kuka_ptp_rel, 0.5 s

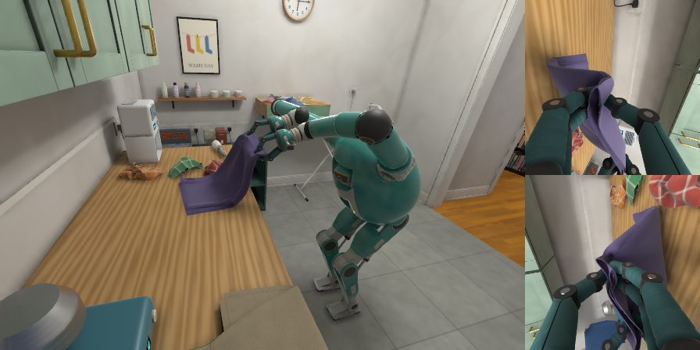R joints 131 58 -71 123 44 -95 -90, 585 -61 1132, 94 0 -34, -34 0 -94, 0, tips 0 -12 146, 12 3 147, -12 3 146. L joints 152 58 -102 124 -134 81 108, 591 60 1111, 95 -1 -31, 31 1 95, 0, tips 0 -6 141, 12 -22 146, -12 -21 145. Torso joints 373. Base. Camera 798 896 1433, -24 -86 -44, -97 25 3

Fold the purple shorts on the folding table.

R: PTP_REL {A1 1.45, A2 0.03, A3 0.80, A4 -1.66, A5 0.75, A6 0.24, A7 -1.82}
L: PTP_REL {A1 0.56, A2 0.73, A3 1.90, A4 -1.25, A5 1.18, A6 0.20, A7 -3.04}
